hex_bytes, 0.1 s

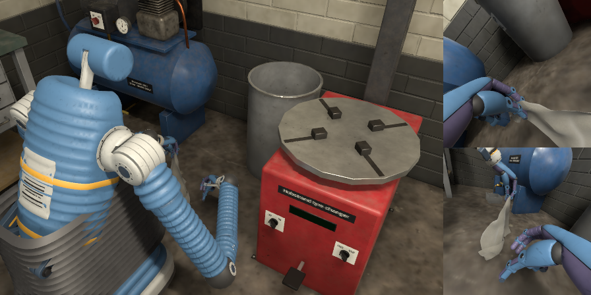R -108 1396 1386, -49 87 2, -11 -8 99, 50, tips 15 9 144, 24 74 142, 6 74 142, -9 31 70. L -284 1349 1630, 7 99 14, -62 15 -77, 0, tips 13 -38 144, 25 -48 144, 4 -47 141, -10 -36 57. Camera 1584, -1 62 78, 100 1 0

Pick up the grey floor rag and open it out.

8237E37FE7DF85E84491480080080080080080080080080080080080080783D75C7EC7E47D2FFF800800800800800800800800800800800800
